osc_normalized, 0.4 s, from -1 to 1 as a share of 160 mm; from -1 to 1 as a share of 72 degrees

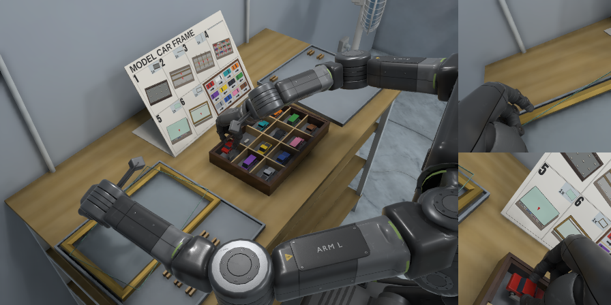R 572 -4 70, 0 0 -100, 99 -12 0, 6, tips 15 32 124, 16 61 125, 7 45 63, -10 42 56, -22 41 51. L 671 353 95, -2 -31 -95, -100 5 0, 55, tips 15 1 124, 15 -94 125, 6 -44 74, -10 -40 66, -22 -39 60. Base. Camera 129 701 868, 38 -60 -71, -85 -52 -1

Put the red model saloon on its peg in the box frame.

[0.002, -0.016, -0.047, 0.000, 0.000, 0.000, 1.00, 0.000, 0.000, 0.000, 0.000, 0.000, 0.000, 0.000, 0.000, 0.000, 0.000, 0.000, 0.000, 0.000, 0.000, 0.000, 0.000, 0.000, 0.000, 0.000, 0.000, 0.000, -0.14, 0.000, 0.000, 0.000, 0.000, 0.000, 0.000, 0.000, 0.000, 0.000, 0.000, 0.000, 0.000, 0.000, 0.000, 0.000, 0.000, 0.000, 0.000]
